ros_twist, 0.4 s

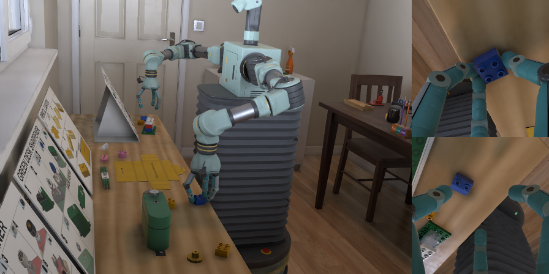R 399 -382 78, -1 0 -100, -99 -10 1, 76, tips 0 -46 147, 40 23 147, -40 23 147. L 350 616 18, 0 1 -100, 98 18 0, 22, tips 0 37 147, 7 -7 147, -9 -7 147. Base. Camera 686 1840 598, -25 -92 -29, -97 24 7

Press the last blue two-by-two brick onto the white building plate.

right_twist: {linear: {x: 0.000, y: 0.000, z: 0.000}, angular: {x: 0.00, y: 0.00, z: 0.00}}
right_gripper: {position: 0.076}
right_thumb: {thumb_x: 0.000, thumb_y: 0.000, thumb_z: 0.000}
right_index: {index_x: 0.000, index_y: 0.000, index_z: 0.000}
right_middle: {middle_x: 0.000, middle_y: 0.000, middle_z: 0.000}
left_twist: {linear: {x: 0.003, y: -0.001, z: 0.017}, angular: {x: 0.00, y: 0.00, z: 0.00}}
left_gripper: {position: 0.004}
left_thumb: {thumb_x: 0.000, thumb_y: -0.021, thumb_z: -0.007}
left_index: {index_x: -0.023, index_y: 0.013, index_z: -0.016}
left_middle: {middle_x: 0.024, middle_y: 0.014, middle_z: -0.016}
cmd_vel: {linear: {x: 0.000, y: 0.000}, angular: {z: 0.000}}
